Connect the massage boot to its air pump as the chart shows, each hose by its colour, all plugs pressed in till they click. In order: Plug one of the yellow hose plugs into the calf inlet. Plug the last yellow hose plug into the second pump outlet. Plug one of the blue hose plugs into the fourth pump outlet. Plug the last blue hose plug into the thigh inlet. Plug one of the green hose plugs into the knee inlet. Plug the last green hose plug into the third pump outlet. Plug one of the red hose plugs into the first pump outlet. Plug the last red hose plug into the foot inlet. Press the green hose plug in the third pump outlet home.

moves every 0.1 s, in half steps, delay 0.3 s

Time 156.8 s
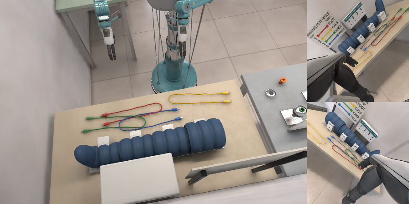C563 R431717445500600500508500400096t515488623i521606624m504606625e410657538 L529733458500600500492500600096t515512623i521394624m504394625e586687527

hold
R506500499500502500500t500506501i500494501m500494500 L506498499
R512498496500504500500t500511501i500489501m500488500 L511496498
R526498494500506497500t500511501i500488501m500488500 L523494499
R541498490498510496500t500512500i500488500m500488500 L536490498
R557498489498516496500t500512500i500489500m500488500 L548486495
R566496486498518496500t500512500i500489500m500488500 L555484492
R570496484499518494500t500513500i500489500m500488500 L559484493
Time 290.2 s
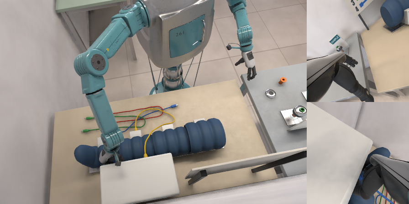C563 R445732291536592483407534490008t516530606i518562608m506545563e440637359 L618749421500600500453500588096t515512623i521394624m504394625e614707516

Rt501501500i500499500m500501505
hold
hold
hold
Re485512504
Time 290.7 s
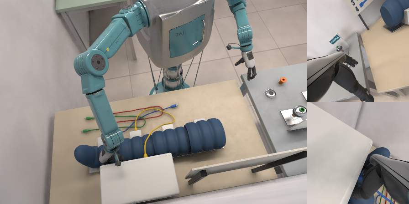C563 R445732291536592483407534490017t517525606i517569608m506543572e439637359 L618749421500600500453500588096t515512623i521394624m504394625e614707516

Re475520507
Re475522507
hold
R500492503
R501484508
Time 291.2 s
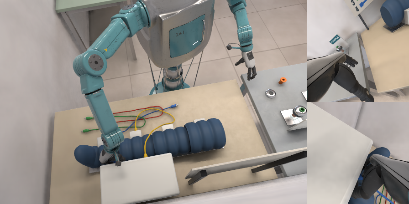C563 R445732291536592483407534490016t517525606i517569608m506544574e437639360 L618749421500600500453500588096t515512623i521394624m504394625e614707516

R500470517500496500500
R500460527500492500500
R505462538500486500500
R508472545499478502500
R511480547499474502500
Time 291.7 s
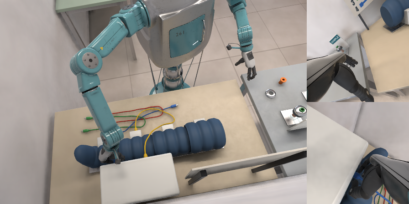C563 R445730292536592483407534489016t517525606i517569608m506544574e433638362 L618749421500600500453500588096t515512623i521394624m504394625e614707516

R513486548499470502500
R515490548500468500500e448522542
R515492548500468500500
R515492548499470502500
R520492548499468502500e451574549
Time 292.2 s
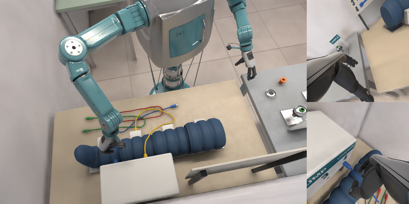C563 R448722304537592489411533469016t517525606i517569608m506544574e420634373 L618749421500600500453500588096t515512623i521394624m504394625e614707516

R523500548499466502500
R521506547499468502500e470616552
R524516546499470502500
R525524547499470502500
R531528549500468500500
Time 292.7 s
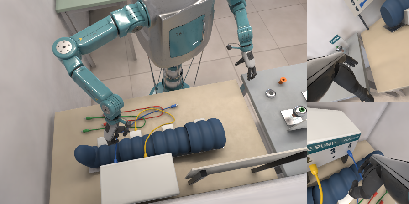C563 R452719316538593499422531446016t517525606i517569608m506544574e407652386 L618749421500600500453500588096t515512623i521394624m504394625e614707516

R533532550500468500500
R534534549497468500500
R536536550497470500500
R536534550499470502500e495508514
R534532549499468502500
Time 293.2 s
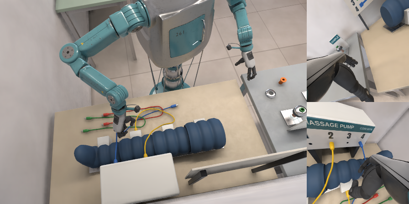C563 R460726330535593509442529424016t517525606i517569608m506544574e404668395 L618749421500600500453500588096t515512623i521394624m504394625e614707516

R536534550500468500500
R539536549498470499500e500500500
R541534549497470500500
R546532550496472499500
R553534547493474500500
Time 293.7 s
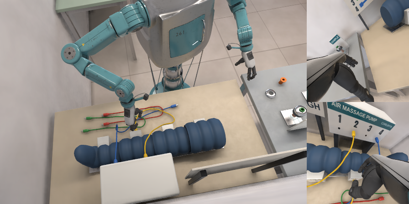C563 R470735344530594517466527410016t517525606i517569608m506544574e403671399 L618749421500600500453500588096t515512623i521394624m504394625e614707516

R558536546493476500500
R565538546493476500500
R571538545490476500500
R571538545488478499500
R567538547490478497500
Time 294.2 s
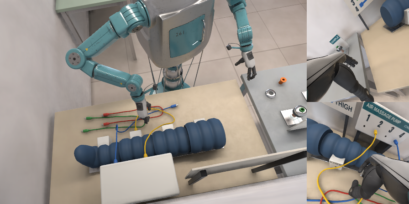C563 R481743355525595519488523403016t517525606i517569608m506544574e406678399 L618749421500600500453500588096t515512623i521394624m504394625e614707516

R565540546491480499500
R564544545490482500500
R556550545488486499500
R545556547487488498500e531544539
R535554544488492496500
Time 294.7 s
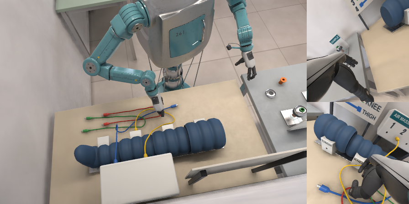C563 R501755368521597515510513401016t517525606i517569608m506544574e417699406 L618749421500600500453500588096t515512623i521394624m504394625e614707516

R528548537491494496500
R520536527492496497500
R512524518
R504510508
hold
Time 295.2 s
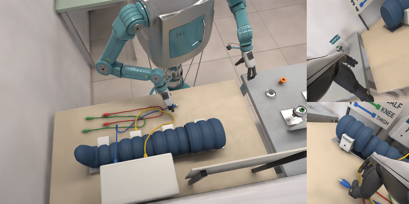C563 R513768379522597507520502402016t517525606i517569608m506544574e426710416 L618749421500600500453500588096t515512623i521394624m504394625e614707516

hold
hold
R501502498
R501504498
R498510499
R498514499
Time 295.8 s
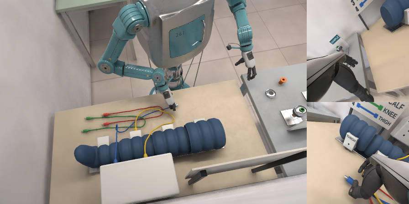C563 R514771382522597505521501402016t517525606i517569608m506544574e427712418 L618749421500600500453500588096t515512623i521394624m504394625e614707516

R498518499497502500500
R500518500
R499520502500502500500
R500522500
R500522500
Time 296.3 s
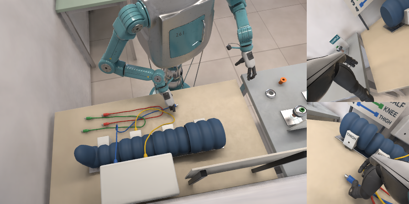C563 R514775381522598504520500402016t517525606i517569608m506544574e428712419 L618749421500600500453500588096t515512623i521394624m504394625e614707516

R501520498
R500518500
R502516501
R502512501
R500506500e501500496
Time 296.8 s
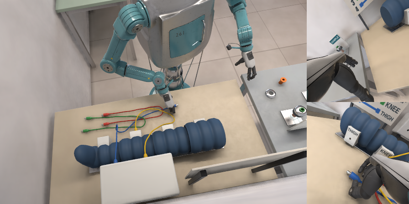C563 R514780381522597504520500402016t517525606i517569608m506544574e430714421 L618749421500600500453500588096t515512623i521394624m504394625e614707516

hold
hold
hold
Rt500504500i500495500
hold
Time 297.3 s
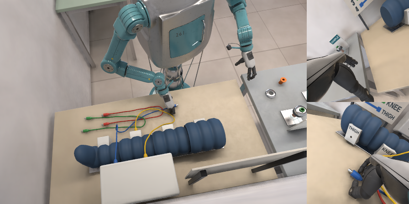C563 R514782381522597504520500402016t517525606i517569608m506544574e431714421 L618749421500600500453500588096t515512623i521394624m504394625e614707516

Rt500504500
Rt500503500i500495500
Ri500495500
Rt500502500i500495500
Rt501500500i500497500
Rt500501499i500498499m500500499
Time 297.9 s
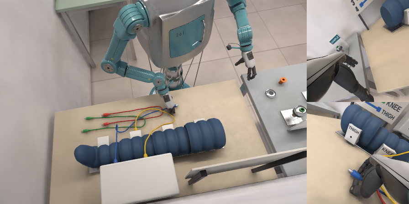C563 R514782381522597504520500402008t517530606i518562608m506544574e430714421 L618749421500600500453500588096t515512623i521394624m504394625e614707516

Rt500505498i501495497m500500497
Rt501508496i502493495
Rm500500497
Rt501508497i501491497m500500497
Rm500500497
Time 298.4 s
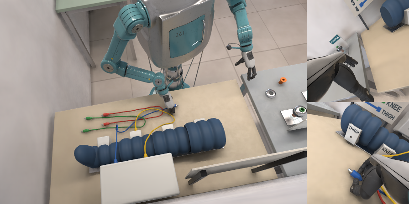C563 R514782381522597504520500402006t517531606i518560608m507544572e430714421 L618749421500600500453500588096t515512623i521394624m504394625e614707516

Rm500500497
Ri502491496m500500497
hold
Ri502491495m500500497
hold
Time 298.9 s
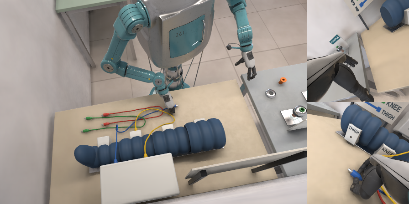C563 R514782381522597504520500402004t518532606i518559608m507544568e430714421 L618749421500600500453500588096t515512623i521394624m504394625e614707516

hold
R500496500m500501498
R503492500
R504484498500502500500
R508476499
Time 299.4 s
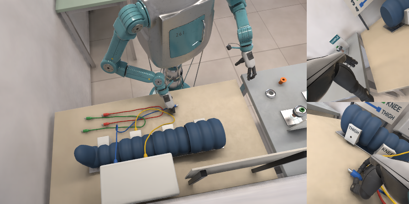C563 R514782381522597504520500402004t518532606i519559608m507544564e430714421 L618749421500600500453500588096t515512623i521394624m504394625e614707516

R510474500501506498500
R513476499503512500500
R516484499507518500500
R520488497508522499500
R521492495508524499500
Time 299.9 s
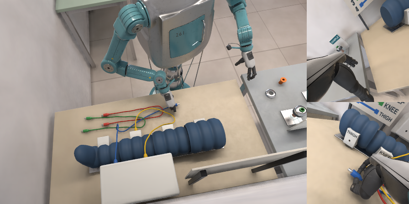C563 R516777381523597504516500401005t518532606i519559608m507545563e431714421 L618749421500600500453500588096t515512623i521394624m504394625e614707516

R522492496507526500500e541520512
R523492499507526500500
R524492497507526500500
R521494498508526499500
R521494498508526499500
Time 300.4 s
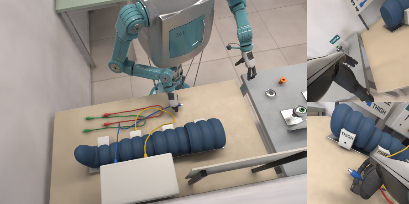C563 R521774380524597506495507400005t518532606i519559608m507545563e439719424 L618749421500600500453500588096t515512623i521394624m504394625e614707516

R521494498507526500500
R522492496507526500500
R521494498508526499500e541508494
R520494497508526499500e532506479
R521494495507526497500e531504473
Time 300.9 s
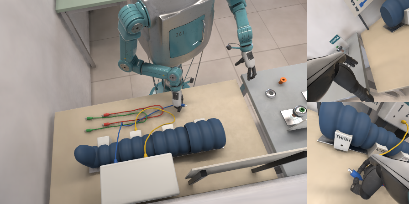C563 R527773380527596507471515405005t518533606i519559608m507545563e452723428 L618749421500600500453500588096t515512623i521394624m504394625e614707516

R521496495507524497500e531504478
R519498494507524497500
R516502494507526497500
R515502493505526496500
R515502493506526495500
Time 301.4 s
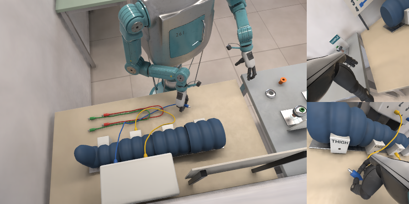C563 R533771378531595507451522416005t518533606i519559608m507545563e461725424 L618749421500600500453500588096t515512623i521394624m504394625e614707516

R515502493506526495500e533500501
R516502492505526496500
R515502493505524496500
R512502496504520498500
R510500497502514497500
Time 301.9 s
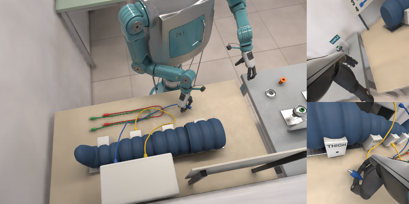C563 R537772376536593504433529431005t517533606i519559608m507545563e471726426 L618749421500600500453500588096t515512623i521394624m504394625e614707516

R508500496501508498500
R502502497500504500500
hold
hold
hold
